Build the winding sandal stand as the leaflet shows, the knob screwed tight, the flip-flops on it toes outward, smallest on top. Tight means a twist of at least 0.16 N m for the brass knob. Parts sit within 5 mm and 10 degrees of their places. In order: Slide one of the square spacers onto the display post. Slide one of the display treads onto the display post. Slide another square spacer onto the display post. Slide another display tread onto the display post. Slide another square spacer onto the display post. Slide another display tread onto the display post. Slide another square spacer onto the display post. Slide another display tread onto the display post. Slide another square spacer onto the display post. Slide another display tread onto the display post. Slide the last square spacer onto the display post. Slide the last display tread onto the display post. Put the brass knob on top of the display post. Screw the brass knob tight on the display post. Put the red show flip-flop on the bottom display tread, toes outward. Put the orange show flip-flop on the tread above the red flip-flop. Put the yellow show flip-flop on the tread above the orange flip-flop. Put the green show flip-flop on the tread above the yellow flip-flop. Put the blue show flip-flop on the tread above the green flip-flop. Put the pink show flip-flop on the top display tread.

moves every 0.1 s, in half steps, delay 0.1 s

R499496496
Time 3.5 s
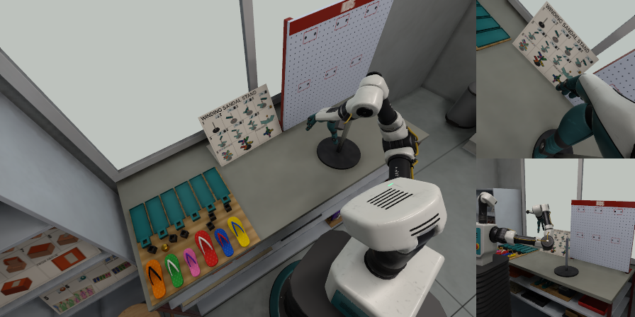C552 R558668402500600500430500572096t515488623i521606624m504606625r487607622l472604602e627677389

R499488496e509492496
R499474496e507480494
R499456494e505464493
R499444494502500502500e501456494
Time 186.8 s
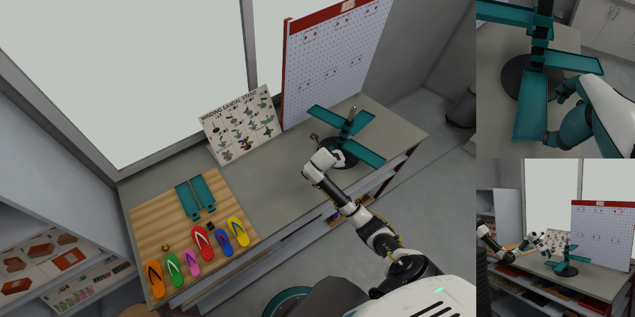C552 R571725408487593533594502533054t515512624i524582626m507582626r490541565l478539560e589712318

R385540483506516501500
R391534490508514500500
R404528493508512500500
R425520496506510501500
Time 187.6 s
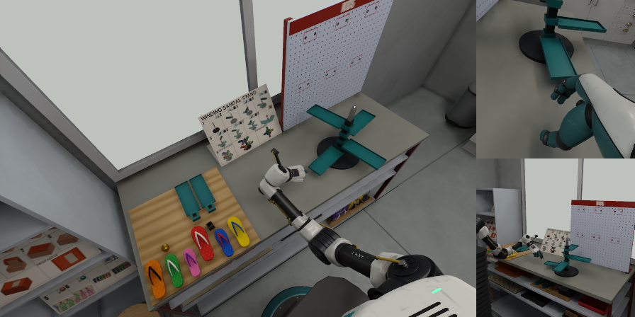C552 R536738405493591542599500517054t515512624i524582626m507582626r490541565l478539560e551713311

hold
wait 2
R502496500
R502494500500502500500
hold
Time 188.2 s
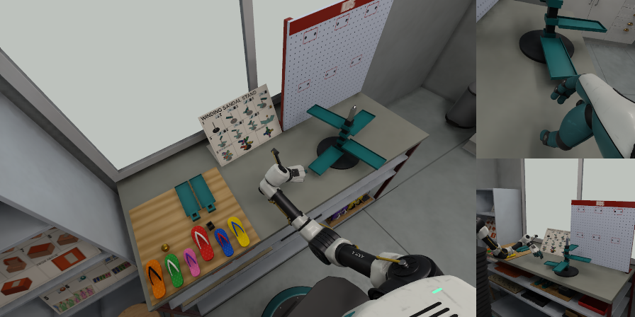C552 R536738405493591542599500517054t515512624i524582626m507582626r490541565l478539560e551713312

R500496498
hold
hold
B501504504
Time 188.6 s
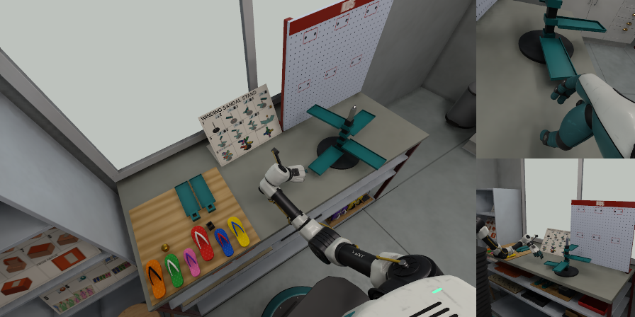C552 R536738405493591542599500516054t515512624i524582626m507582626r490541565l478539560e551712312

B505515514
B509528527
B513541539
B515550547
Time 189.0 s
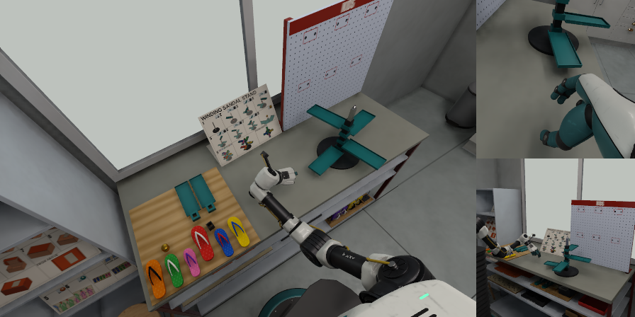C552 R519738401490591541598501522054t515512624i524582626m507582626r490541566l478539560e541712309

B516555552
B517557555
B516555553
B514551549
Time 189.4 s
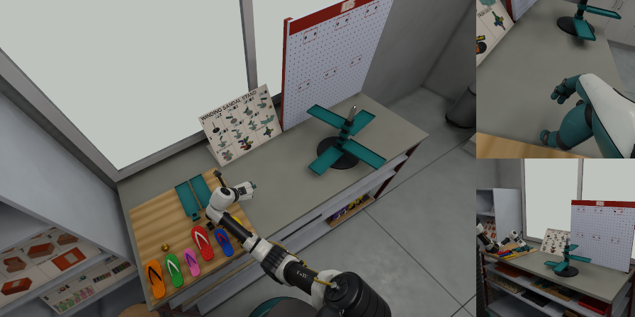C552 R469737384484591539593500537054t515512624i524582626m507582626r490541565l478539560e508712297

B512542541
B510531531
B506518518
hold
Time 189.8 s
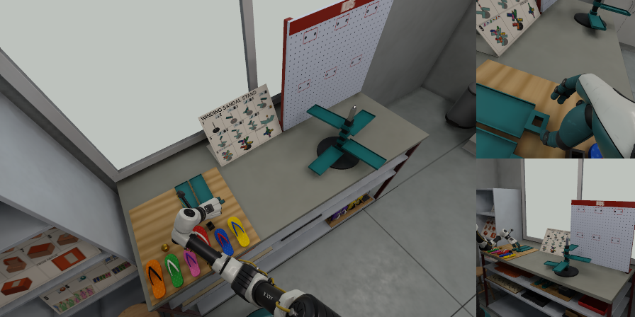C552 R437737366480591537588500547054t515512624i524582626m507582626r490541565l478539560e483713284

hold
hold
hold
hold
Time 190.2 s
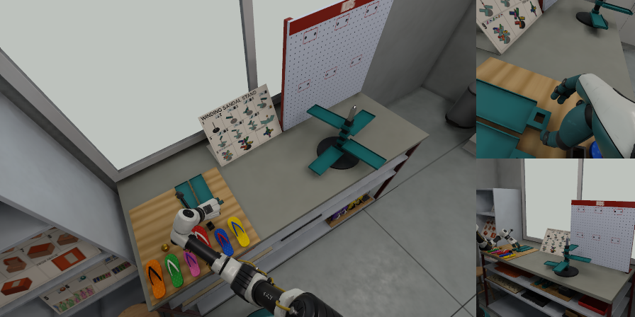C552 R437738367479591537588501547054t515512624i524582626m507582626r490541565l478539560e481712283

hold
hold
hold
hold
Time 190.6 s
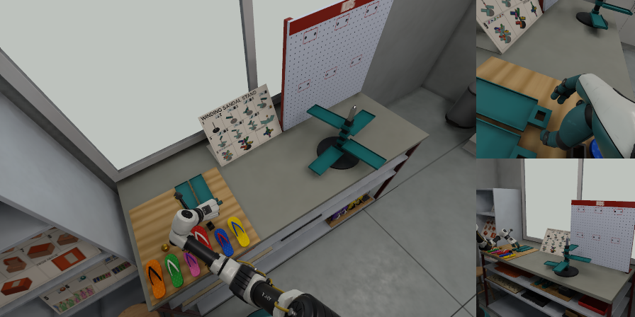C552 R436738366480591537588500547054t515512624i524582626m507582626r490541565l478539560e481712283

hold
R497510507
R495526515
R494536520
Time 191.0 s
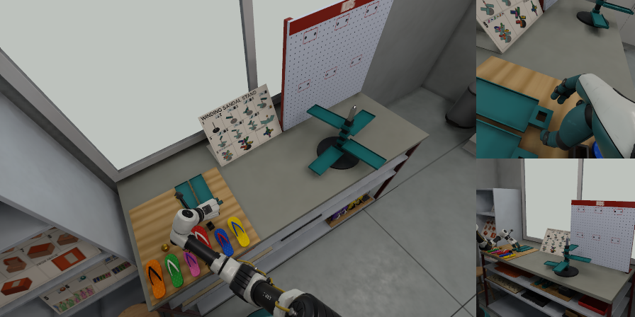C552 R436741368480591537588500547054t515512624i524582626m507582626r490541565l478539560e481712284

R494538518
R494534512
R495526505
R498514500
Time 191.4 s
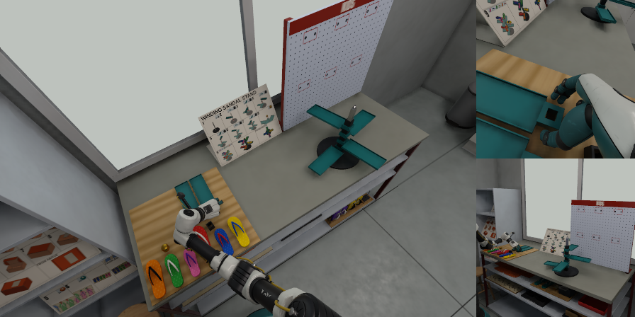C552 R435749372480591537588500547054t515512624i524582626m507582626r490541565l478539560e479710285

hold
R500500498
Rm499500500
Rt500505500i500495500m499495500
Rm500495500
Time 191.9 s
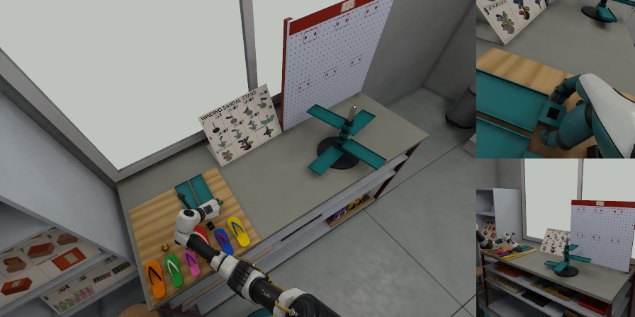C552 R435749372480591537588500547054t515512624i524581626m506582625r490541565l478539560e479710286

Rt500505500i500495500
Rt500504500i500495500m500495500
Rt500504500i500494500m500495500
Rt500504500i500494500
